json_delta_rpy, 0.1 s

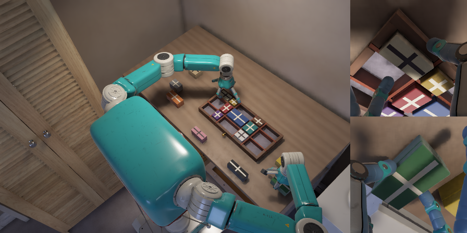R 398 -354 42, 0 0 -100, 100 0 0, 40, tips 0 -27 123, 75 0 122, 0 26 123, -85 0 117. L 561 149 67, 0 0 -100, 100 -1 0, 57, tips 0 35 123, 96 0 108, 0 -35 123, -96 0 108. Base. Camera -121 -517 1261, 27 50 -82, 77 -62 -13

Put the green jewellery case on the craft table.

{"right": {"grip": 0.20, "middle": {"middle_x": 0.0, "middle_y": 1.4, "middle_z": 1.4}}, "left": {"position": {"x": -0.3, "y": -0.1, "z": -0.7}, "grip": 0.44, "thumb": {"thumb_x": 0.0, "thumb_y": -2.0, "thumb_z": 0.0}, "middle": {"middle_x": 0.0, "middle_y": 2.1, "middle_z": 0.0}}}
